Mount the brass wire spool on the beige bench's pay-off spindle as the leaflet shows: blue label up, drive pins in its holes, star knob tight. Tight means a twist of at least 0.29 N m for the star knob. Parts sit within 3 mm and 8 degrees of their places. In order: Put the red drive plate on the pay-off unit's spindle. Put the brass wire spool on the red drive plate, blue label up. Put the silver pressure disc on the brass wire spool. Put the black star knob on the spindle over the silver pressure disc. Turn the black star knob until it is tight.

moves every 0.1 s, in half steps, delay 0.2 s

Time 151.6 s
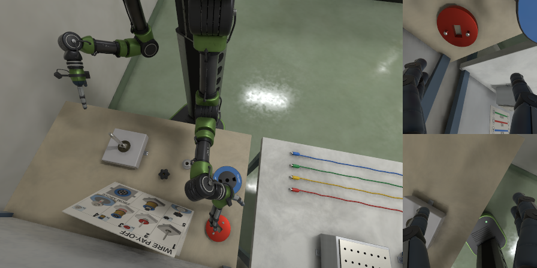C567 R354688387473594479465511593126t500425646i512574647m488574647e424679459 L520703253523583449582512556126t500575645i512426647m488426647e501674355

L480572470
L496552479504502501500
L501532488
L504514495
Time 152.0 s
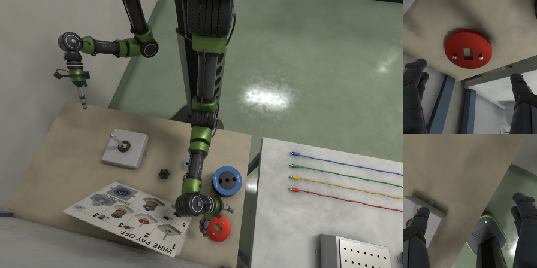C567 R354688387473594479465511593126t500425646i512574647m488574647e424679459 L512718246520589459583506555126t500575645i512426647m488426647e498670345

hold
hold
hold
L501502498
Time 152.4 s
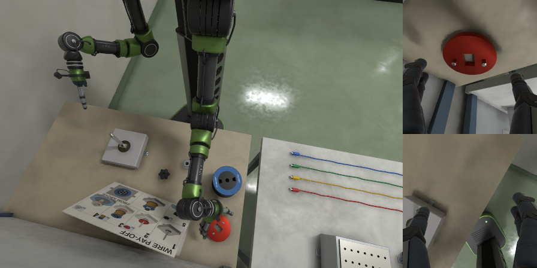C567 R354688387473594479465511593126t500425646i512574647m488574647e424679459 L512722244520589459584506555126t500575645i512426647m488426647e498669343

L503506492
L508516483
L512524479
L512532479
